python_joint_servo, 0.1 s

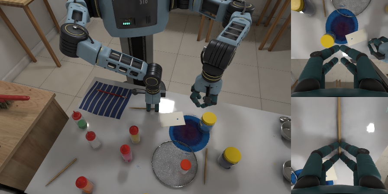R joints 96 6 -114 83 -81 68 85, 451 27 15, 0 0 -100, -98 19 0, 0, tips 19 -8 131, 19 9 131, -19 9 131, -19 -8 131. L joints 94 35 -84 76 -89 99 -72, 556 193 178, 0 0 -100, -40 -92 0, 0, tips 19 8 131, 19 -7 130, -19 -11 131, -19 11 131. Torso joints 602. Base. Camera 916 -40 735, -59 4 -80, 13 99 -4
right.servo_j([1.677, 0.101, -1.990, 1.451, -1.407, 1.183, 1.491])
right.gripper.move(0.000)
right.move_thumb(0.019, -0.008, 0.131)
right.move_index(0.019, 0.009, 0.131)
right.move_middle(-0.019, 0.009, 0.131)
right.move_ring(-0.019, -0.008, 0.131)
left.servo_j([1.645, 0.612, -1.464, 1.330, -1.545, 1.730, -1.261])
left.gripper.move(0.000)
left.move_thumb(0.019, 0.008, 0.131)
left.move_index(0.019, -0.007, 0.130)
left.move_middle(-0.019, -0.011, 0.131)
left.move_ring(-0.019, 0.011, 0.131)
torso.move(0.602)
base.move(0.000, 0.000, 0.000)

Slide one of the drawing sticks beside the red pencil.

right.servo_j([1.676, 0.076, -1.993, 1.430, -1.396, 1.182, 1.675])
right.move_thumb(0.019, -0.007, 0.131)
right.move_index(0.019, 0.007, 0.131)
right.move_middle(-0.019, 0.008, 0.131)
right.move_ring(-0.019, -0.007, 0.131)
left.move_thumb(0.019, 0.009, 0.131)
left.move_index(0.019, -0.005, 0.130)
